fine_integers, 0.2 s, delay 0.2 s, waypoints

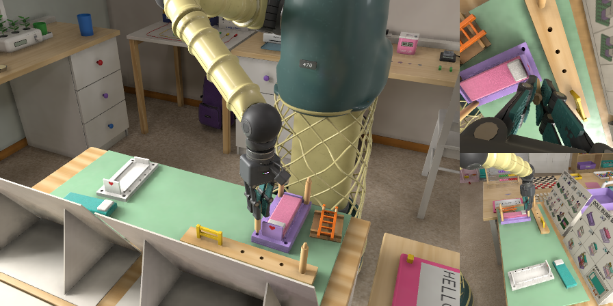R 791 105 118, 1 0 -100, 81 -59 0, 11. Camera 1536 445 774, -74 -42 -52, -49 87 -1
79063,10467,11794,27971,14273,113,1068

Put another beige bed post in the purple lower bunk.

79079,10431,10718,27970,14290,16,0
